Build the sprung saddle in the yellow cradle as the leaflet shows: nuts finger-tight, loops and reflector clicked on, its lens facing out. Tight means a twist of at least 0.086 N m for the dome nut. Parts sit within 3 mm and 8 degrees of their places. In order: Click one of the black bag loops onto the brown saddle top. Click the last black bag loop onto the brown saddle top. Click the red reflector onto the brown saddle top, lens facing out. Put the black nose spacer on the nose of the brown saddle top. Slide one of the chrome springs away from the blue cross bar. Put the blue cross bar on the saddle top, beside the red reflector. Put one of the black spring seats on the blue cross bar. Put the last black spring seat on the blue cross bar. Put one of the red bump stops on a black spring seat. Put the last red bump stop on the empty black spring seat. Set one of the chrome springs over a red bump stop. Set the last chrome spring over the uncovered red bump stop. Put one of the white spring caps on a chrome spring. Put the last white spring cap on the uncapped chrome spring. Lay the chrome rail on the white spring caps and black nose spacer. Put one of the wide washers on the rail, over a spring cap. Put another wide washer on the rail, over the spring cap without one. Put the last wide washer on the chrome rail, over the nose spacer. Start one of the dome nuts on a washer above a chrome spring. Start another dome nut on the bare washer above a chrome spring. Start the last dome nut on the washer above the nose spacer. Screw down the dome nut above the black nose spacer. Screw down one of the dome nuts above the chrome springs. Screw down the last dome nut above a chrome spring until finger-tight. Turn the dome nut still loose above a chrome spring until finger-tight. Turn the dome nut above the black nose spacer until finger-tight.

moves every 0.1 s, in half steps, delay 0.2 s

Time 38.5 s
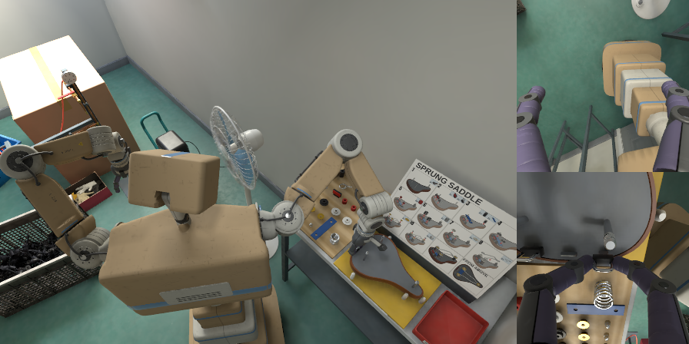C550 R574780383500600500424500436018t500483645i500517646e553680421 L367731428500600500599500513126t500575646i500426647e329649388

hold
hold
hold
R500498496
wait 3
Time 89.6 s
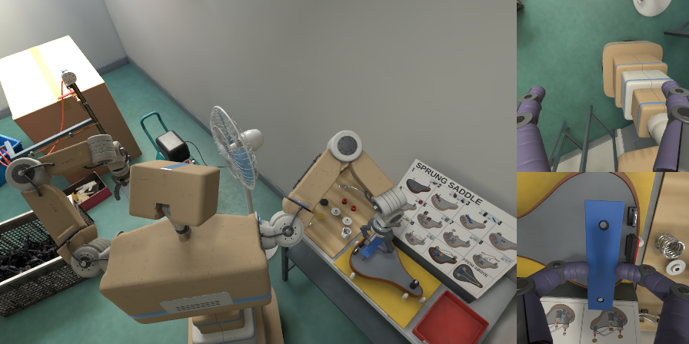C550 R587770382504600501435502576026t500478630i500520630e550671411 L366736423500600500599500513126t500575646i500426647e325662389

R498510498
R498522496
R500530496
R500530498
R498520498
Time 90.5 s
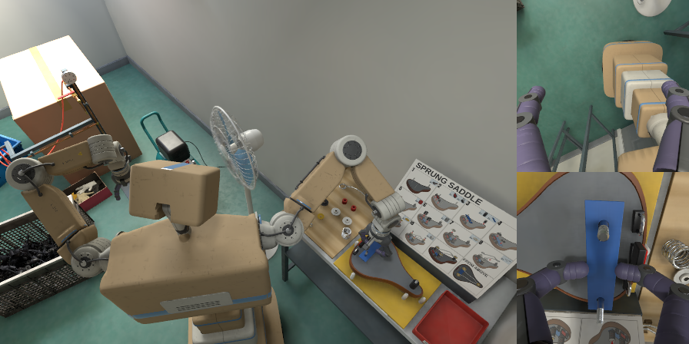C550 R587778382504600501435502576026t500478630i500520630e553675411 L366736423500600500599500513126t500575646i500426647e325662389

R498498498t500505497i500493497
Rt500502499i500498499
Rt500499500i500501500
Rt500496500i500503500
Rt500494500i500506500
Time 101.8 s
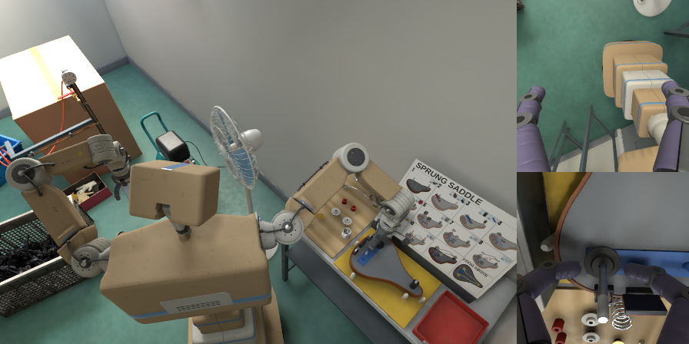C550 R597784390500600500424500435043t500470630i500529631e557685412 L366736423500600500599500513126t500575646i500426647e325663389

R446472564500482500500
R430494587500476502500
R419504602500472502500t500499500
R415506604500472500500
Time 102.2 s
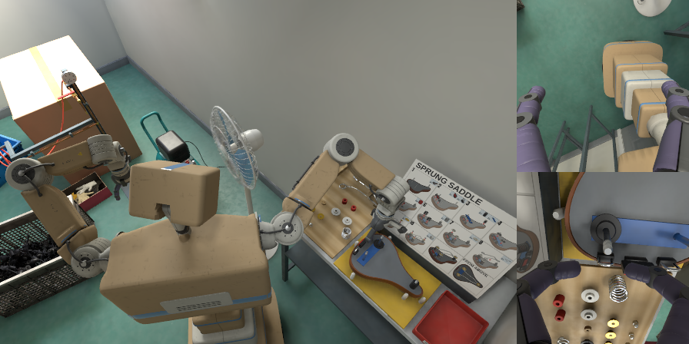C550 R590776398501600500429501429045t500469630i500531631e547679418 L366736423500600500599500513126t500575646i500426647e325663389

R415506604500472500500
R415506604500470502500
R415504604500470502500e417498520
R415504604502472500500
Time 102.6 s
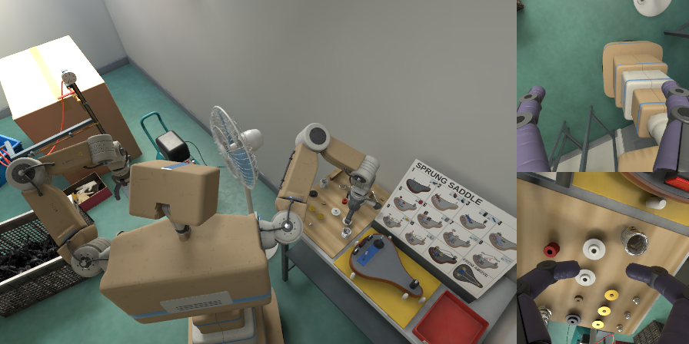C550 R575777418501600500443500418046t500469630i500531631e527679429 L366737423500600500599500513126t500575646i500426647e325662389

R415504606502472500500
R419508600502472502500
R430512585502476502500
R445520570502480500500
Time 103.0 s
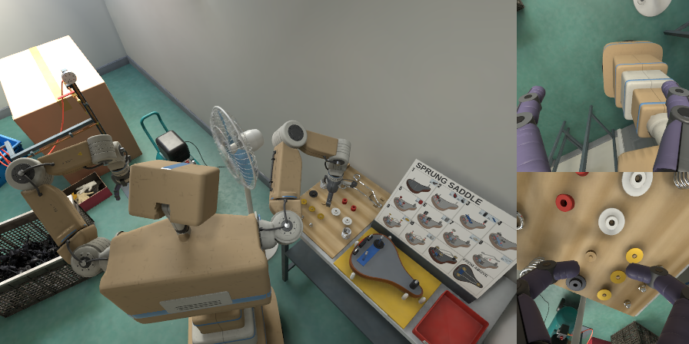C550 R555779444501600499465500406046t500469630i500531631e510680433 L366736423500600500599500513126t500575646i500426647e325662389

R467534542502488500500
R483548521
R494544504502498500500
R500528500
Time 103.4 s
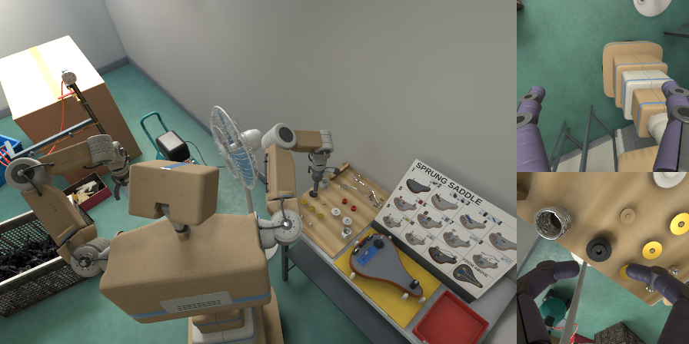C550 R543784459500600499479499402046t500469630i500531631e503685435 L366737423500600500599500513126t500575646i500426647e325662389

R500510498
hold
hold
R500500498500492500500
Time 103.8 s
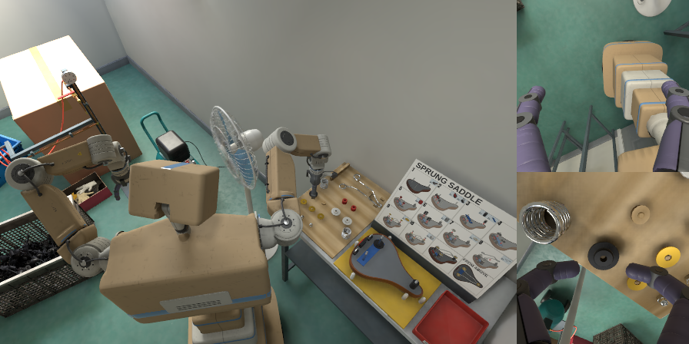C550 R542792460500600500480500402046t500469630i500531631e504690436 L366736423500600500599500513126t500575646i500426647e325662389

R498504498500484500500
R498506496500480500500
R500508496500480500500
R500514496500476500500
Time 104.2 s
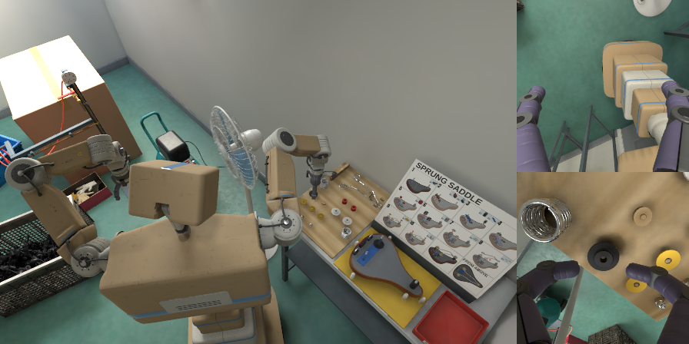C550 R542792460500600500485500401046t500469630i500531631e503691436 L366736423500600500599500513126t500575646i500426647e325662389

R498518498500474502500
R498520498500482502500
R500518496
R500510496
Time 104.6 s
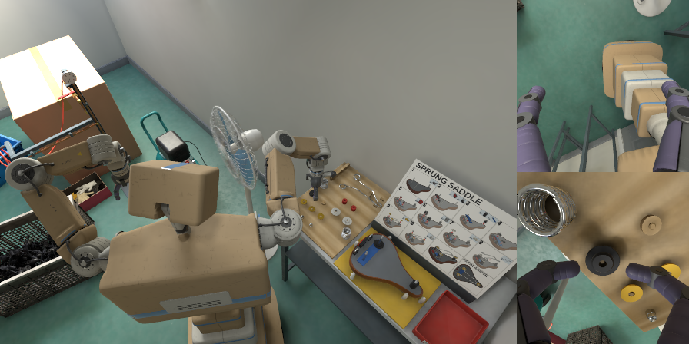C550 R542796460500600500503500400046t500469630i500531631e503695437 L366736423500600500599500513126t500575646i500426647e325662389

hold
hold
Rt500503500i500495500
hold
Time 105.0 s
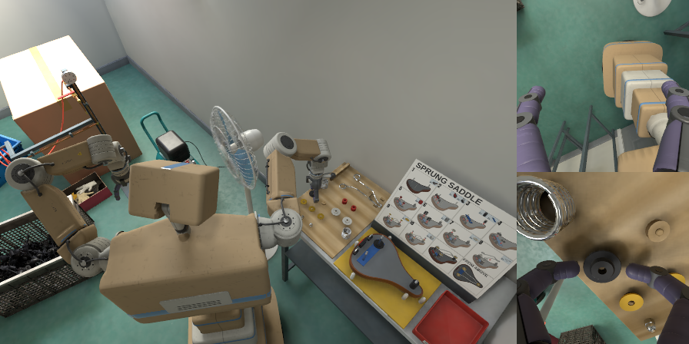C550 R542799460499600500506500400046t500469630i500531631e504697437 L366736423500600500599500513126t500575646i500426647e325662389

Rt500506500i500495500
Rt500506500i500495500
Ri500495500
Rt500498500i500495500
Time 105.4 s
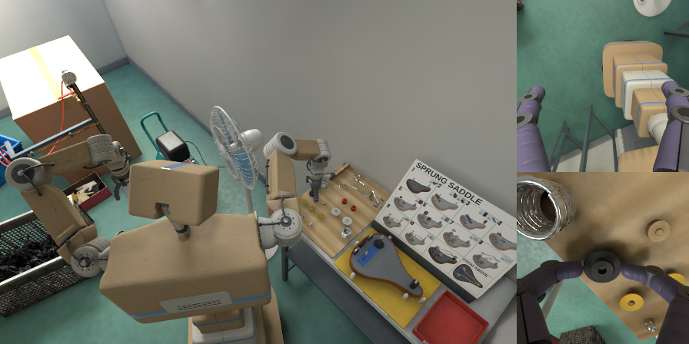C550 R542799460499600500506500400037t500473630i500526631e504697437 L366736423500600500599500513126t500575646i500426647e325662389

Rt500500499i500497499
Rt500502498i500495497
Ri500497498
R500496498t500505499i500495499
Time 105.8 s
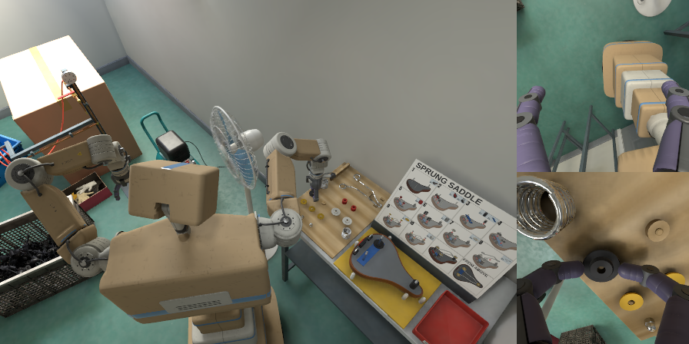C550 R542799460499600500506500400033t500473630i500523631e504697437 L366736423500600500599500513126t500575646i500426647e325662389

R500494498t500505499i500494499
R500492498t500505498i500493498
R500490498t500506498i500491497
R498488498i500490496
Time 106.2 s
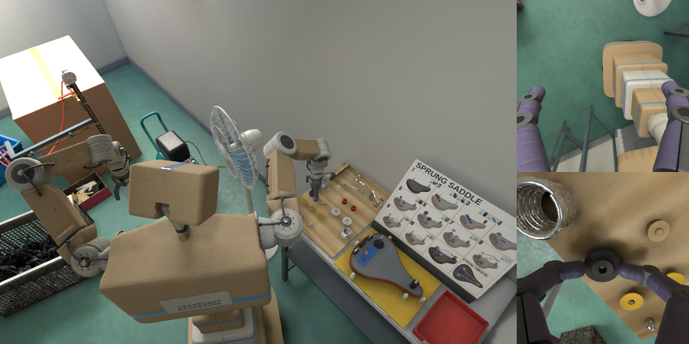C550 R542798460499600500506500400032t500475630i500524631e504697437 L366737423500600500599500513126t500575646i500426647e325662389

R498486496
R500490496
hold
hold
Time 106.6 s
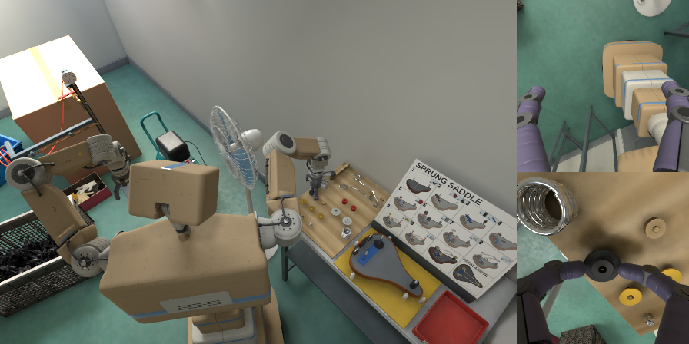C550 R542796460499600500506500400032t500475630i500523631e503695437 L366736423500600500599500513126t500575646i500426647e325662389

R502476494
R505456486500504498500
R515448461500512498500e497458492
R527448434500520500500
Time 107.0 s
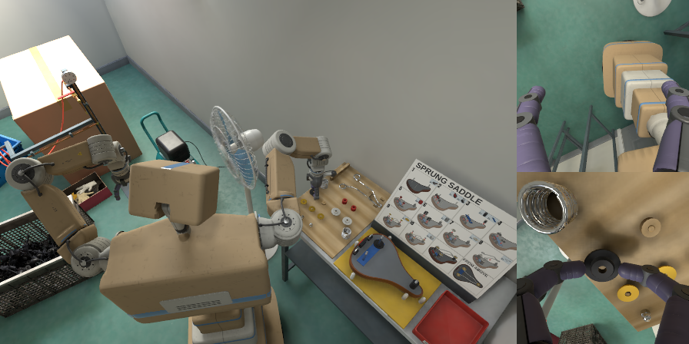C550 R542793460500600500505500400032t500475630i500523631e503694437 L366736423500600500599500513126t500575646i500426647e325662389

R540452407500528502500
R545458393500532500500t500507497i500490496
R550460384500536500500
R550460382498536500500
